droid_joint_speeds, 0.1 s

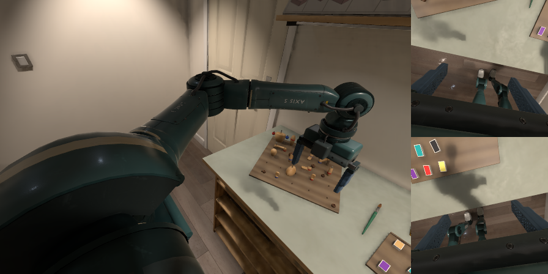R joints 52 22 -33 80 43 -115 28, 541 -221 201, 0 0 -100, 0 -100 0, 110. L joints 92 41 -90 87 -88 92 -133, 518 211 273, 0 0 -100, 0 -100 0, 110. Torso joints 487. Base. Head 57 34. Camera 77 74 633, 45 69 -57, 84 -54 0

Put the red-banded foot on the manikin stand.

[-0.01, 0.00, 0.00, 0.02, 0.00, -0.01, 0.01, 0.00, 0.00, 0.01, 0.00, 0.02, 0.00, 0.00, 0.01, 0.00, 0.000, 0.046, 0.167, 0.00, 0.00, 0.00]
